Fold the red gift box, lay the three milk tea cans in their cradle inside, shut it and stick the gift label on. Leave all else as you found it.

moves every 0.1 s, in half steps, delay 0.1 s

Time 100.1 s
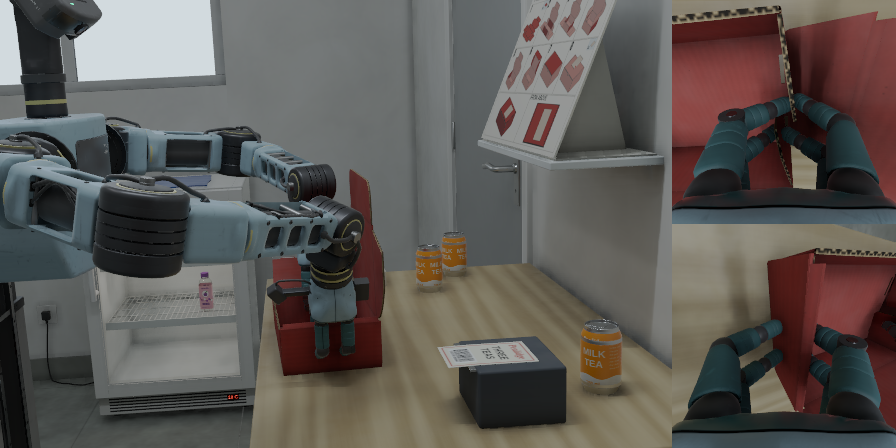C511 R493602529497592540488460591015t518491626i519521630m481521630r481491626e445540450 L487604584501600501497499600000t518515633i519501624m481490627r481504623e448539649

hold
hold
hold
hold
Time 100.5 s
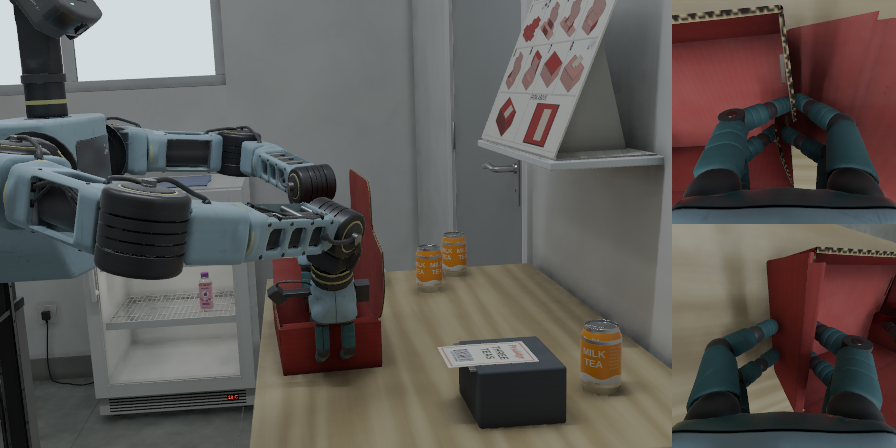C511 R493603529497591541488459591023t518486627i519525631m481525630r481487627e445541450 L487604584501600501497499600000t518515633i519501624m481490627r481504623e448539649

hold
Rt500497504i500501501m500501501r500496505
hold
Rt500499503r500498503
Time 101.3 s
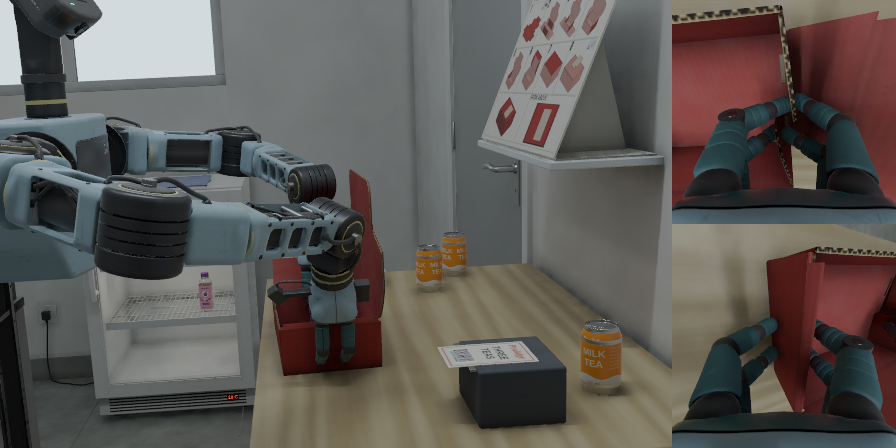C511 R493603529496591540488459591025t518487632i519528632m481528632r481486631e445541450 L487604584501600501497499600000t518515633i519501624m481490627r481504623e448539649

Rt500514493i500474491m500475491r500522489
Rt500525485i500458479m500458479r500536475
Rt500529480i500455470m500455471r500541465
Rt500525483i500461474m500461475r500538469
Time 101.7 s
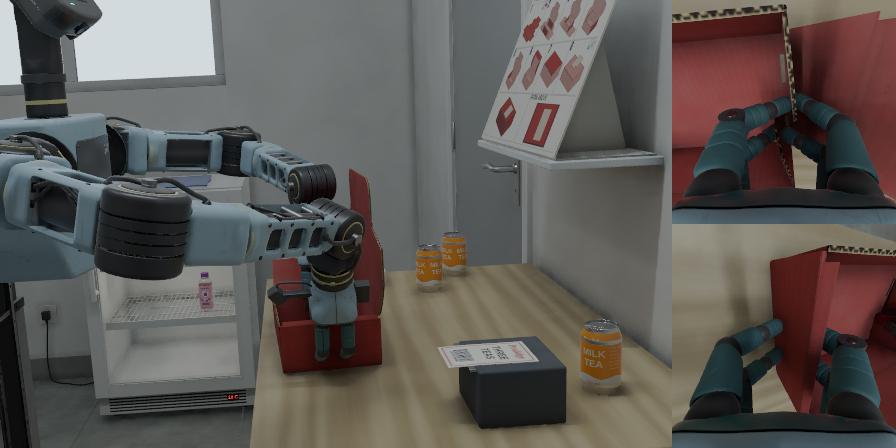C511 R493603528497592540488460591004t518495627i519515629m481515628r481495627e445541450 L488604584501600501497499600000t518515633i519501624m481490627r481504623e448539650

Rt500521486i500465476m500465476r500534472
Rt500520487r500533473
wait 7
R498504501507500501500t500518490i500467478m500467479r500531477
R498512496514500502500t500513494i500474486m500474486r500524485
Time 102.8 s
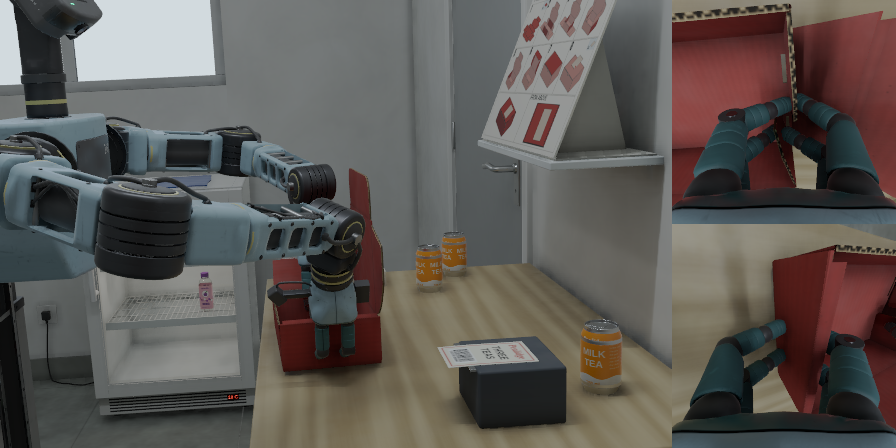C511 R493603528497591540488460591003t518495626i519515629m481515628r481495627e445541450 L488604584501600501497499600000t518515633i519501624m481490627r481504623e448539650

R499518494516500501500t500509497i500480490m500480491r500519490
R498522492514500502500t500507498i500484493m500484493r500515493
R498522492509500500500t500505498i500487494m500487494r500512494
R499528494t500503499i500487494m500487494r500509496
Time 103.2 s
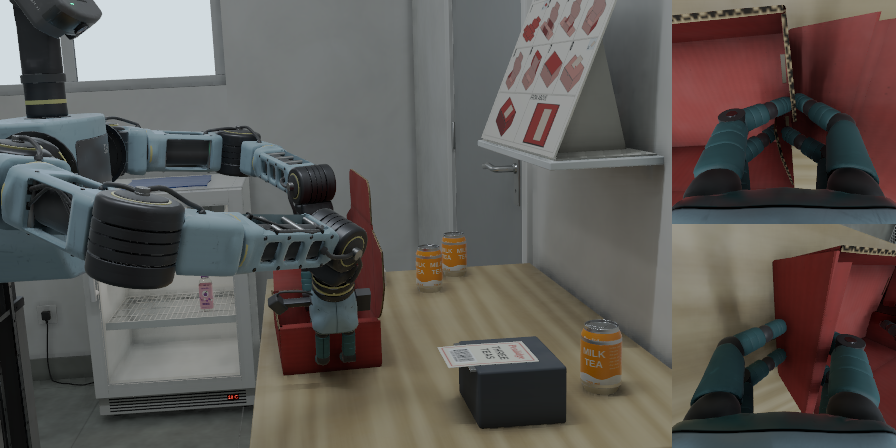C511 R493605528496588547488453588005t518496627i519517629m481517629r481496627e443542449 L487604584501600501497499600000t518516633i519501624m481490627r481504623e448539650

R500530496t500500501i500487495m500487495r500507498
R500530496t500501500i500488496m500488496r500506497
R498528496501500502500i500488496m500488496r500505498
R499528498t501500500i500488496m500489496r500503499
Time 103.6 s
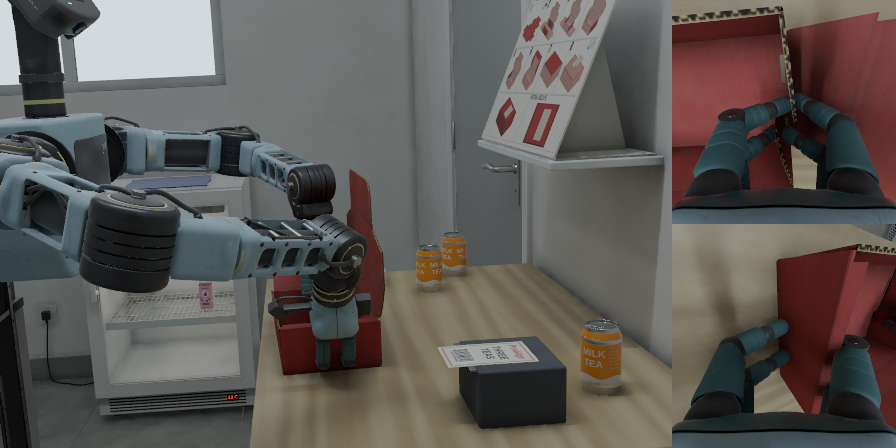C511 R493606527497588548488452587006t518497626i519520629m481520629r481499625e442544448 L487604584501600501497499600000t518516633i519501624m481490627r481504623e449539649

Rt500499501i500488497m500489497
Ri500489497r500502501
hold
Rm500489497r500501501
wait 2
Rt500499501i500490498m500490498r500500502
R499526498t500498501i500491498m500491498r500499502
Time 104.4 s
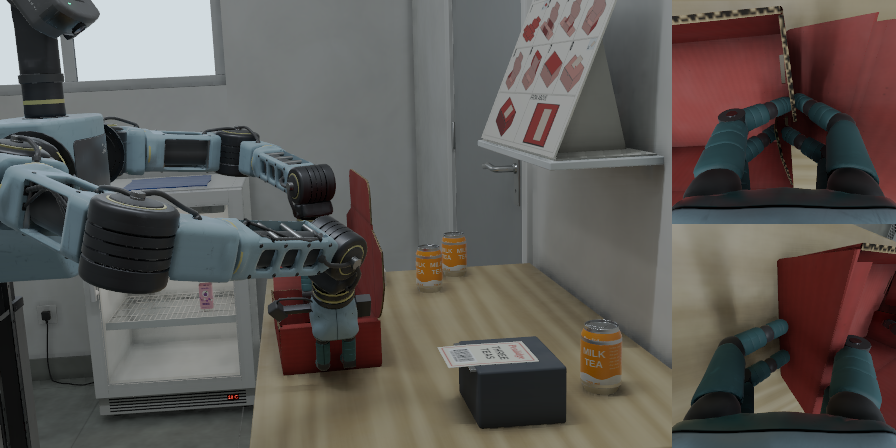C511 R494607527497588548488452587008t519497627i519521629m481521629r481499624e442544448 L487604584501600501497499600000t518516633i519501624m481490627r481504623e449539649

Ri500492498m500492498
Ri500492499
Rm500492499r500498503
Ri500492499m500493499
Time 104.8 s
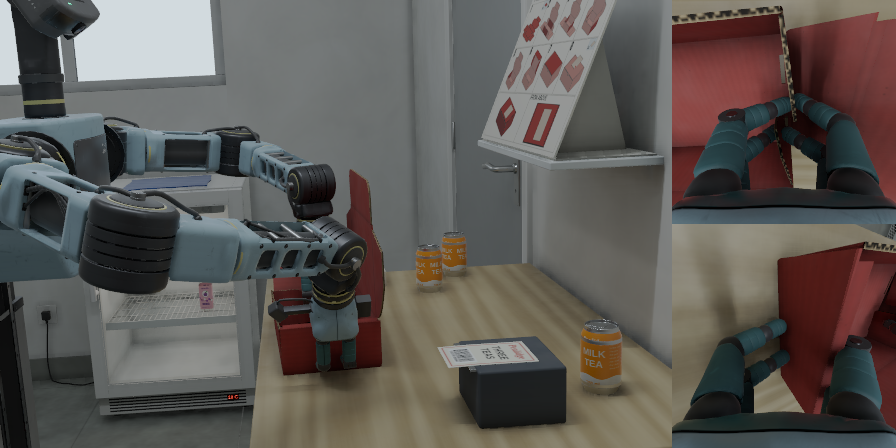C511 R494607527497588548488452587010t519495628i519521629m481521629r481499624e442544448 L487604584501600501497499600000t518516633i519501624m481490627r481504623e449539649

Rt500499501i500492499
R498524496
hold
hold
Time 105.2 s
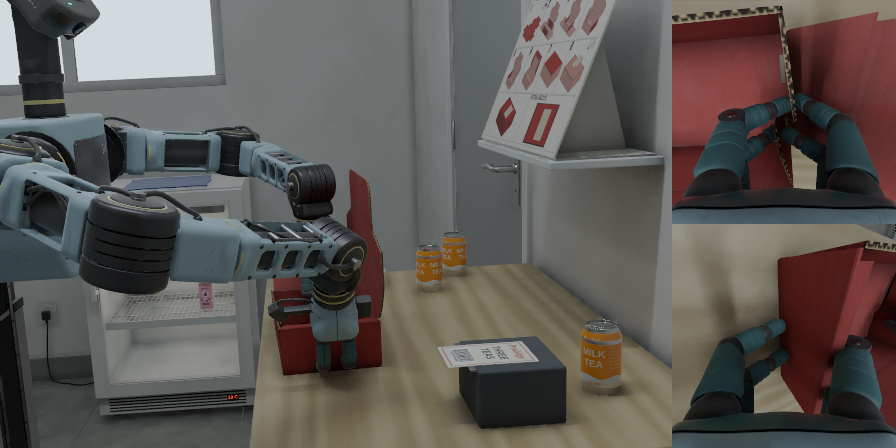C511 R494607527497588548488452587011t519494629i519521629m481521629r481497626e442544448 L487604584501600501497499600000t518516633i519501624m481490627r481504623e449539649

R498526496
R498528496
hold
hold
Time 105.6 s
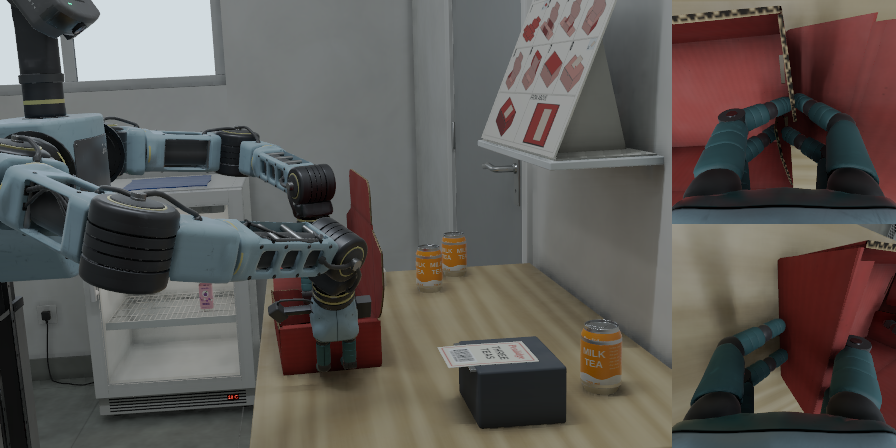C511 R494607528497588548488452587012t519494629i519522629m481521629r481497626e442544448 L487604584501600501497499600000t518516633i519501624m481490627r481504623e449539649

hold
R498530496
Re505504506
hold
Ri500492499
hold
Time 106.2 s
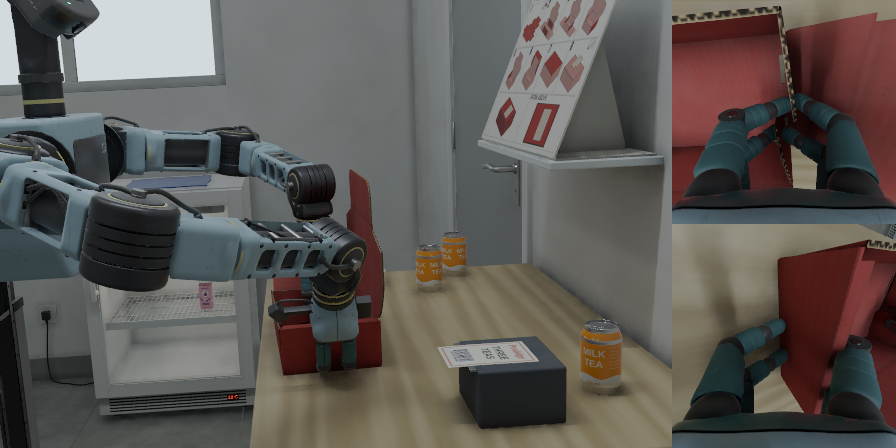C511 R494607528497587548488452587012t519494629i519522629m481521629r481497626e443543448 L487604584501600501497499600000t518516633i519501624m481490627r481504623e449539649

hold
R496512502i500496500m500496500r500500501
R495496504499498503500i500499500m500499500r500499500
R497486508496498502500t500498500i500502500m500502500r500498500
R495480509492498502500t500495500i500504500m500504500r500496500
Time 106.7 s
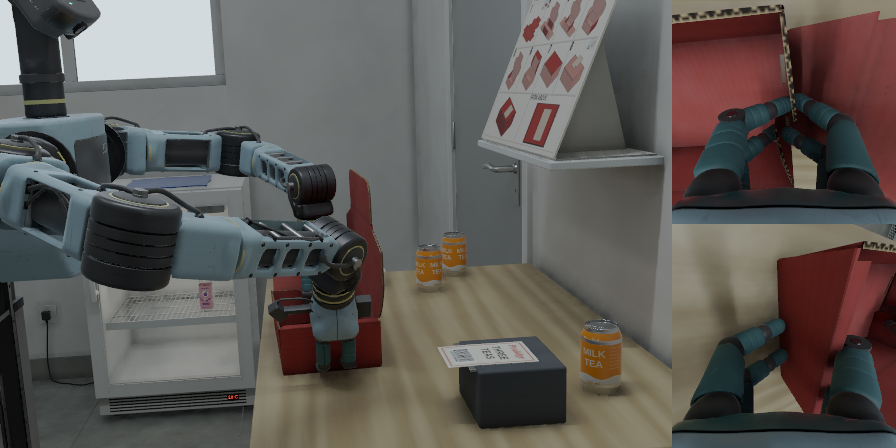C511 R494607528496588547488452587013t519493629i519523629m481522630r481495626e443543448 L487604584500600501497499600000t518516633i519501624m481490627r481504623e449539649

R497476508488500499500t500486501i500509500m500508500r500487502
R496478506487500500500t500484502i500510501m500510501r500483503
R499486503488500499500t500489501i500510501m500509501r500482503
Rt500495501m500507501r500491502
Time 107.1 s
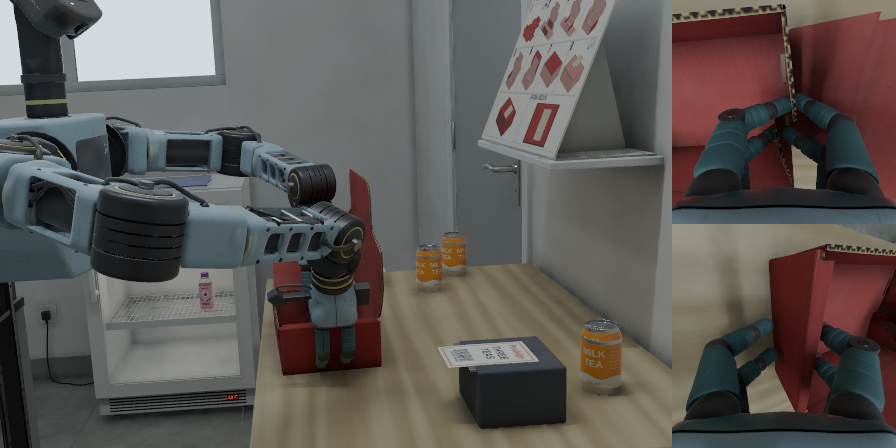C511 R493603529496591541488458590040t519477630i519533630m481533631r481479630e445541450 L487604584501600501497499600000t518516633i519501624m481490627r481504623e448539649

R500498500i500502501
Ri500499501r500500501
Ri500497500m500498500
Ri500497500m500497500
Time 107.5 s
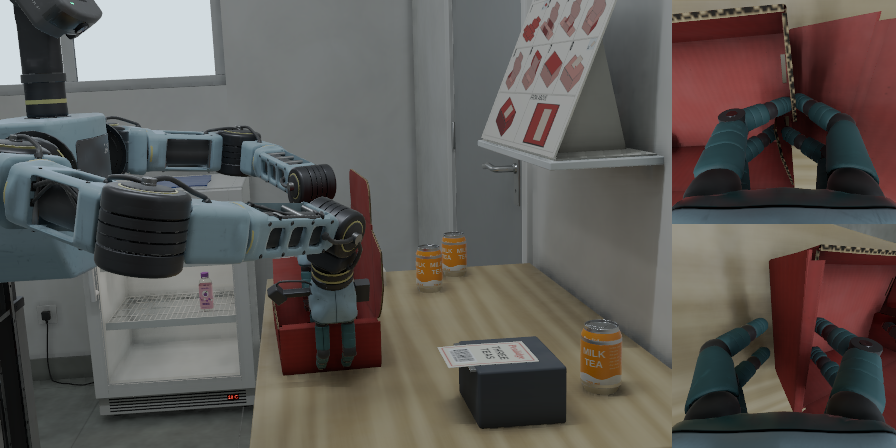C511 R493603529496591540488460591043t519476631i519535631m481535631r481476631e445540450 L487604584501600501497499600000t518516633i519501624m481490627r481504623e448539649

Rt500502500i500499500m500498500r500502500
R498502501t500505500i500501500m500495500r500505500
Rm500499500
R496502500t500505500m500501500r500505500
Rt500505500m500501500r500505500
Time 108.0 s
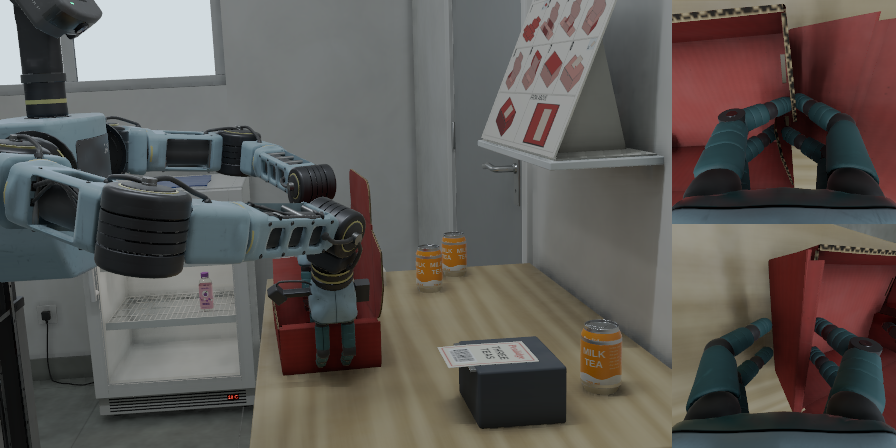C511 R493603529496591540488460591039t519481631i519536631m481535631r481480631e445540450 L487604584501600501497499600000t518516633i519501623m481490627r481504623e448539649

Rt500505500r500505500
Rt500505500r500505500
Rt500505500r500505500
Rt500505500r500505500
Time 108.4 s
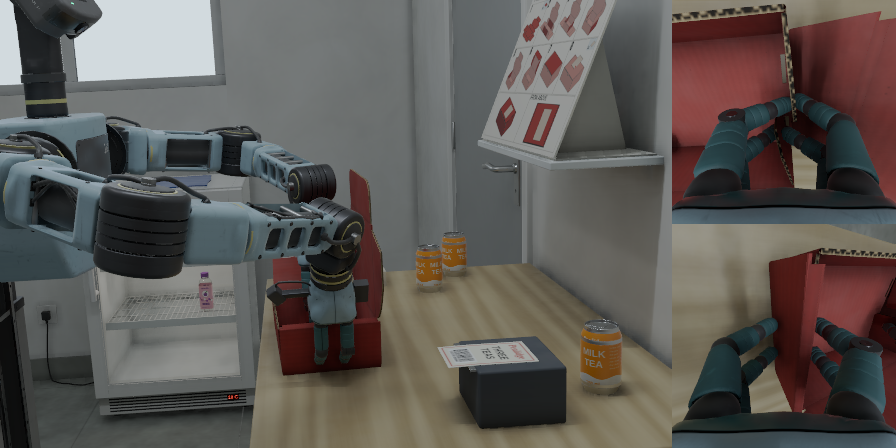C511 R493603529496591540488460591033t519488631i519536631m481536631r481487631e445540450 L487604584501600501497499600000t518516633i519501623m481490627r481504623e448539649

Rt500499500r500505500
Rt500502499i500496500m500496500r500503499
R499500503t500515492i500474494m500474494r500521488
Rt500526484i500456483m500456483r500537474
Rt500528480i500453476m500453475r500541465
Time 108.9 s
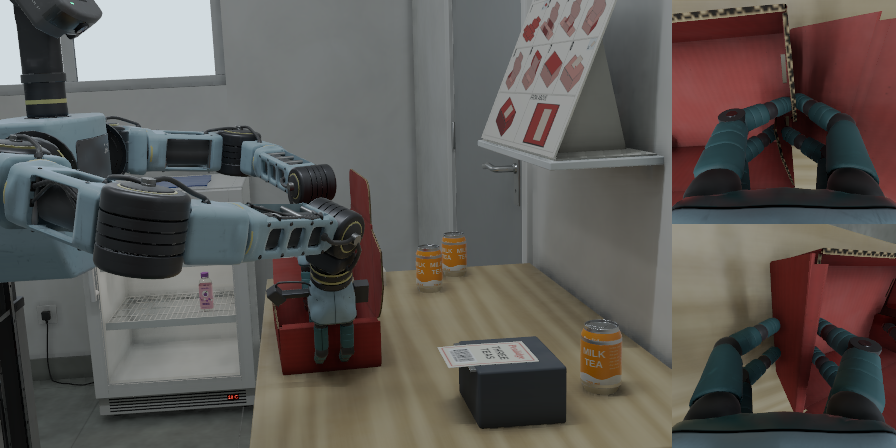C511 R493603528496592540488460591013t519495628i519524630m481524630r481495628e445540450 L488604584501600501497499600000t518516633i519502623m481490627r481504623e448539650

Rt500519487i500468482m500468482r500531473
Rt500518489r500531474
Ri500468482m500468482
R498500505504500500500t500515492i500472486m500472486r500526480
R498506505509500500500t500510495i500480491m500480491r500520487
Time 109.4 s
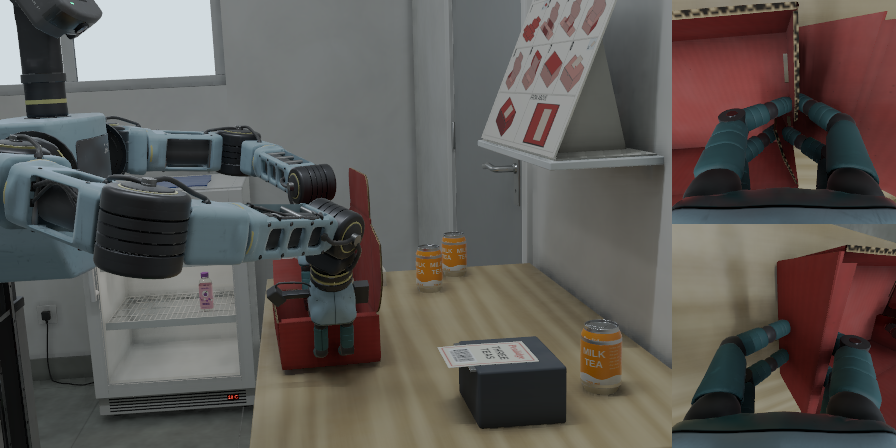C511 R493603528496592540488460591004t519499626i519519628m481519628r481499626e445540450 L488604584501600501497499600000t519516633i519502623m481490627r481504623e448539650

R500514504513500500500t500506497i500486495m500486495r500515492
R501520502516500501500t500504499i500491497m500490497r500511495
R499522498513500500500t500502500i500494498m500493498r500508496
R499522498509500500500t500501500i500495498m500495498r500506497
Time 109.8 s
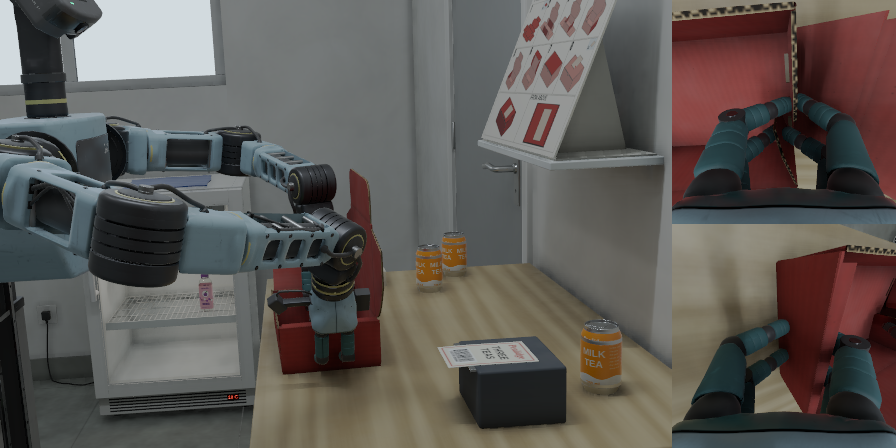C511 R493605528496589546488454588006t519499626i519521629m481520629r481498627e443542449 L488604584501600501497499600000t518516633i519502623m481490627r481504623e448539650

R499526498t500500501i500496499m500495499r500505498
R497528499503500501500t500498501m500495498r500503499
R498526501t500500501r500503499
R498526501i500494499m500494499r500502500
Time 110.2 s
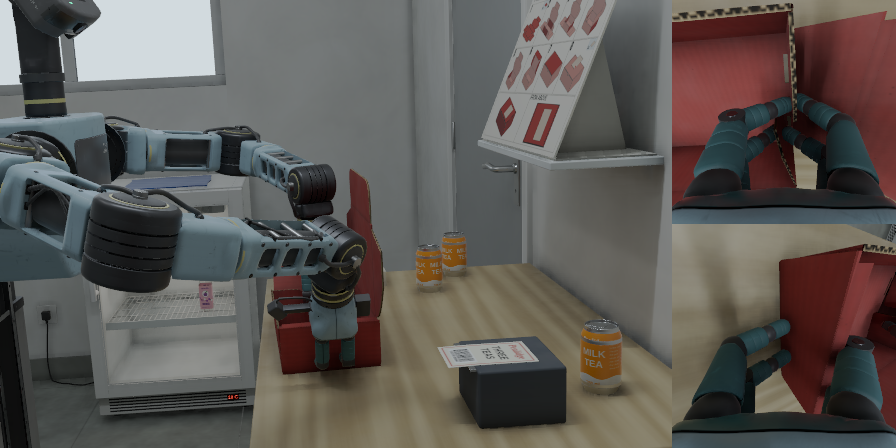C511 R493607528497588548488452587009t519498627i519524629m481523629r481501624e442543448 L487604584501600501497499600000t518516633i519502623m481490627r481504623e448539649

R498526501i500494499m500494499
Ri500494499r500501501
Rt500499500m500494499r500500501
hold
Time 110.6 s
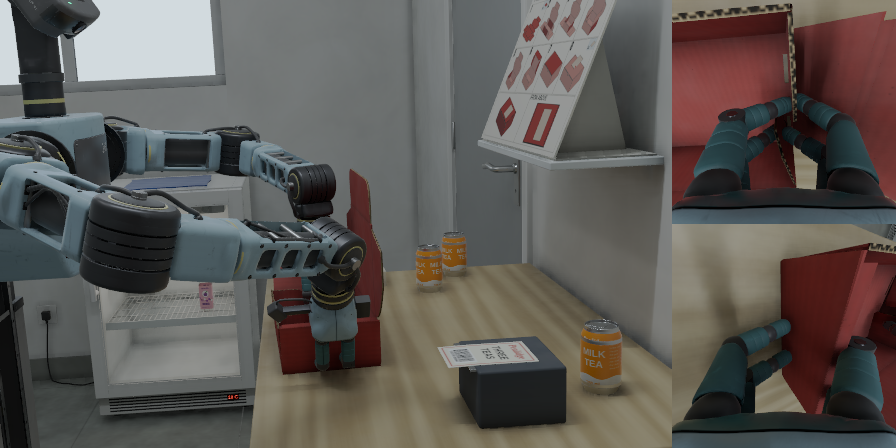C511 R493607528497588548488452587010t519499627i519525629m481524629r481501624e443544448 L487604584501600501497499600000t518516633i519502623m481490627r481504623e449539649

hold
Ri500494500
Ri500495500m500495500r500500502
R498524501t500499500i500496500m500496500r500499502
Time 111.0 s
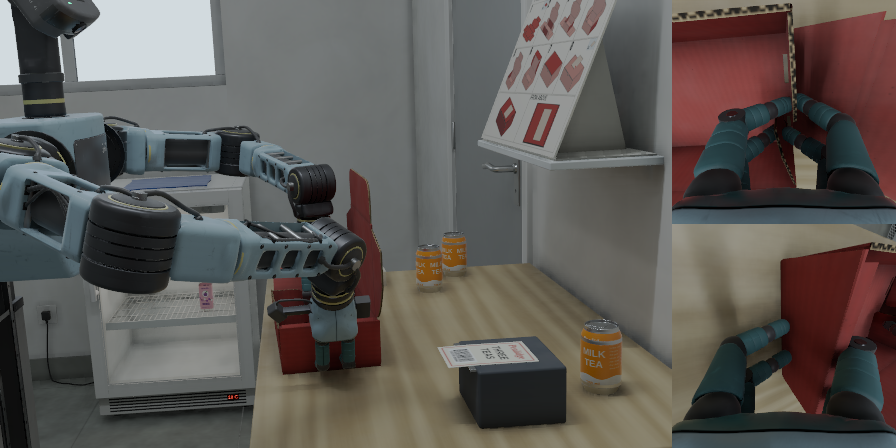C511 R493607528497588548488452587011t519498627i519525629m481524629r481501624e442544448 L487604584501600501497499600000t518516633i519502623m481490627r481504623e449539649

R498526501t500498501i500496500m500497500r500498503
Rt500497502i500499501m500499501r500496504
Rt500496502i500501501m500501501r500494504
hold
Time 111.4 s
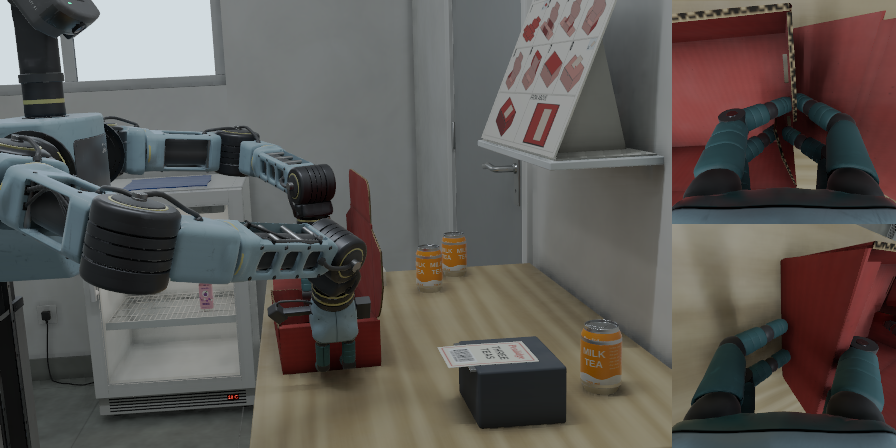C511 R493608528497587549488451587018t519495628i519529630m481528630r481498627e443544448 L487604584501600501497499600000t518516633i519502623m481490627r481504623e449539649

hold
hold
R502500499500500500500 L502500499500500500500
hold
hold
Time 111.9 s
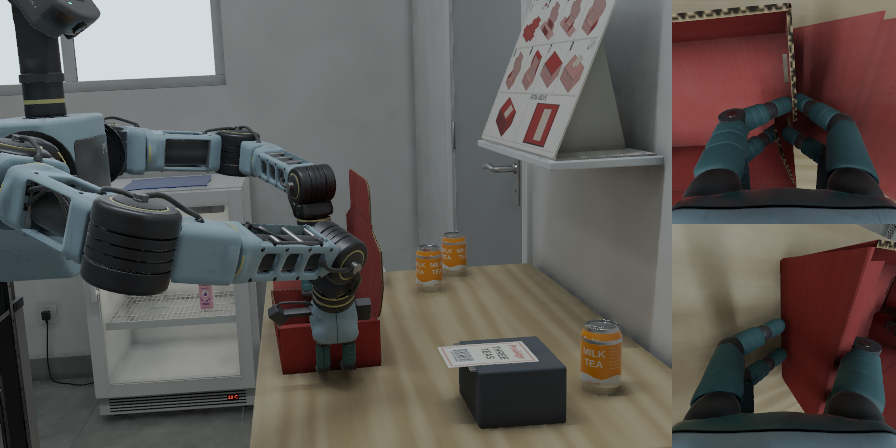C511 R493608528496587549488451586021t519493629i519531630m481530630r481495628e442544448 L487604584501600501497499600000t518516633i519502623m481490627r481504623e448539649

R499504498
R497504499
hold
R497506499 L497502499
R497516499499500503500 L497504499
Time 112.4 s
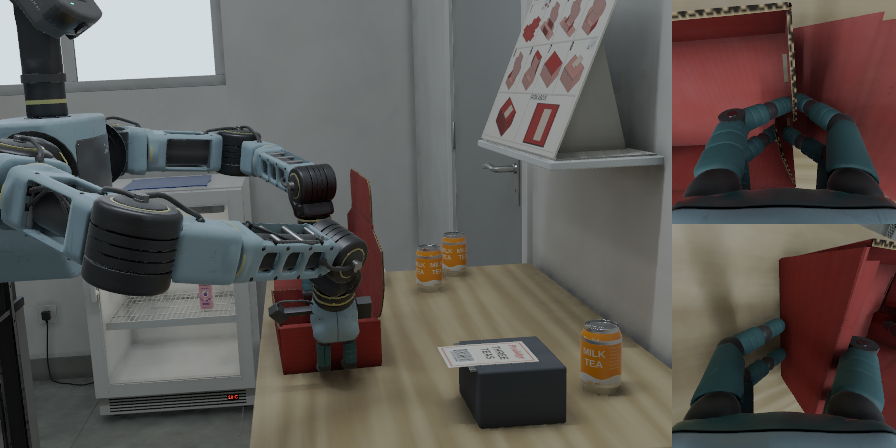C511 R494607528497587549488451586020t519493629i519529630m481528630r481494628e442544448 L488603584501600501497499600000t518516633i519502623m481490627r481504624e448539649

R496528497497498504500 L496508497
R496530497
L498508496499502503500
hold
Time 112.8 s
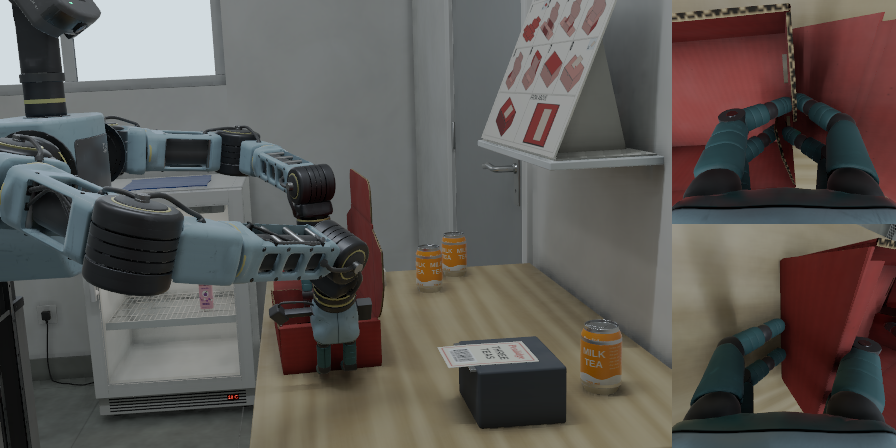C511 R494608528496587549488451586022t519493629i519532630m481531630r481495628e443544449 L487604584501600501497499600000t518516633i519502623m481490627r481504624e449539649

R496526497
L499508498501500502500
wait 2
R496512502t500499500
R495498504t500494502i500493501m500494501r500494502
